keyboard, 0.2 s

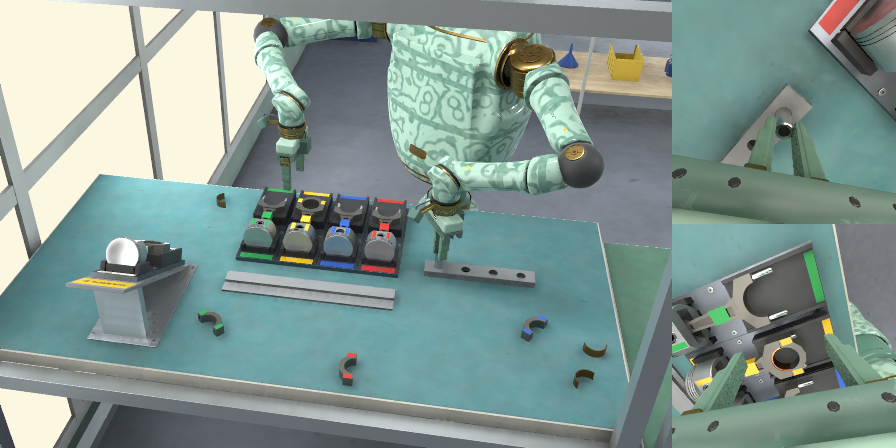R -100 1023 1694, 1 100 0, 29 0 96, 88. L 256 1092 1466, 0 100 0, -30 0 95, 19. Base. Camera 1152, 0 57 82, 100 -1 0

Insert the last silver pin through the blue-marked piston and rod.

L> x18
